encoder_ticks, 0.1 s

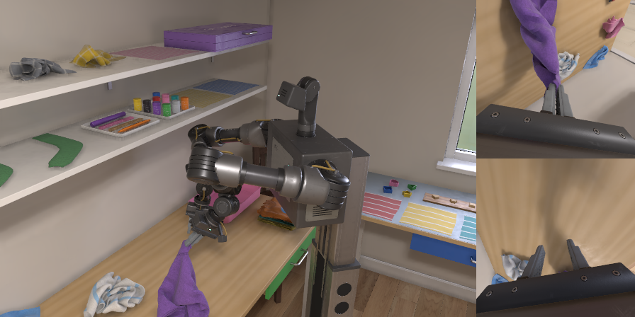R joints 73 46 -101 127 -67 -35 90, 412 -248 153, 24 11 -97, -94 28 -20, 44. L joints 104 -8 -123 125 -72 -43 144, 470 9 270, 62 -18 -77, 78 22 58, 4. Torso joints 844. Base. Camera 623 1336 1152, -22 -90 -38, -97 23 2
2877,2576,900,3495,1282,1646,3069,44,3233,1953,654,3469,1231,1554,3691,4,844,0,0,2048

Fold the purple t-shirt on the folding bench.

2877,2577,900,3495,1283,1646,3067,44,3233,1952,654,3468,1231,1554,3690,4,844,0,0,2042
